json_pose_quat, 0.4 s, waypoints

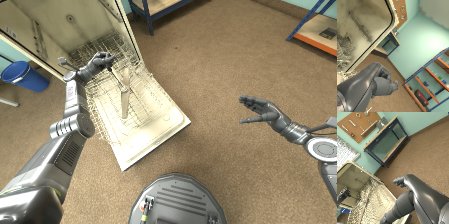R 562 -191 374, 10 97 -24, 98 -14 -15, 96, tips 15 -12 123, 21 106 124, 4 106 125, -13 107 122, -28 104 102. L 749 417 423, 25 -97 -6, -97 -25 -7, 0, tips 23 -49 121, 21 -39 67, 5 -36 67, -8 -31 66, -17 -29 64. Camera 328 17 800, 39 17 -91, 18 -98 -11
{"right": {"position": [0.562, -0.191, 0.374], "rotation": [0.447, -0.624, -0.478, -0.427], "gripper": 0.096, "thumb": [0.015, -0.012, 0.123], "index": [0.021, 0.106, 0.124], "middle": [0.004, 0.106, 0.125], "ring": [-0.013, 0.107, 0.122], "little": [-0.028, 0.104, 0.102]}, "left": {"position": [0.749, 0.417, 0.423], "rotation": [0.400, 0.558, -0.466, 0.559], "gripper": 0.000, "thumb": [0.023, -0.049, 0.121], "index": [0.021, -0.039, 0.067], "middle": [0.005, -0.036, 0.067], "ring": [-0.008, -0.031, 0.066], "little": [-0.017, -0.029, 0.064]}}

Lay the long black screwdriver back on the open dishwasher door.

{"right": {"position": [0.562, -0.190, 0.375]}, "left": {"position": [0.747, 0.417, 0.422], "rotation": [0.403, 0.549, -0.467, 0.564], "thumb": [0.023, -0.054, 0.119], "index": [0.020, -0.042, 0.064], "middle": [0.006, -0.040, 0.066], "ring": [-0.010, -0.031, 0.065], "little": [-0.015, -0.030, 0.060]}}
